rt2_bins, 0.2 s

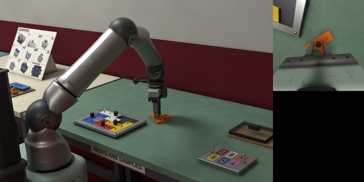R 612 20 27, 0 0 -100, 88 47 0, 31. Camera -665 -1121 695, 68 67 -31, 69 -72 -6

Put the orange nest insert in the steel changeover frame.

0 128 128 127 128 128 128 184
